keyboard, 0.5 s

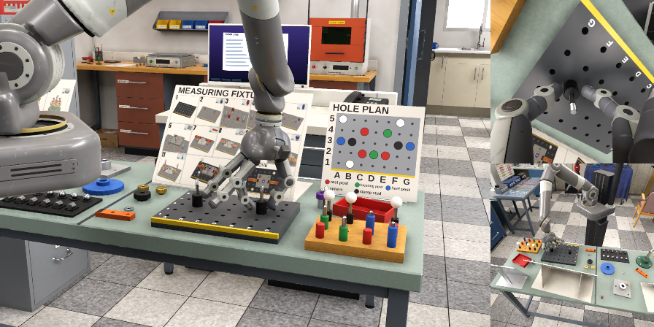R 41 407 1175, -6 100 -2, -94 -7 -33, 29, tips 0 -27 176, 30 122 159, 0 25 178, -30 125 156. Base. Camera 440, 0 26 97, 100 -1 0

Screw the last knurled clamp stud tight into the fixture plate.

> x23 thumb 0 13 -4 index 0 -2 2 middle 0 -17 -5 ring 0 -4 4
